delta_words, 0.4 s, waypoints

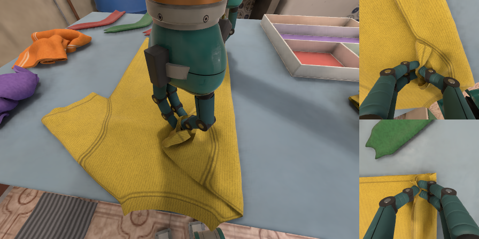R 108 182 433, 3 99 14, 99 -1 -14, 0, tips 0 -8 144, 12 6 145, -12 6 145. L 5 182 128, 0 100 0, 73 0 -69, 0, tips 0 7 143, 12 -7 145, -12 -7 144. Base. Head -11 54. Camera 209, 0 81 58, 100 0 0

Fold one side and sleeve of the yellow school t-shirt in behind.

R left 8 away 1 open 1t500495500i500506501m500506501 L left 5 away 5 open 4t500506502i500494501m500494501 B500500500
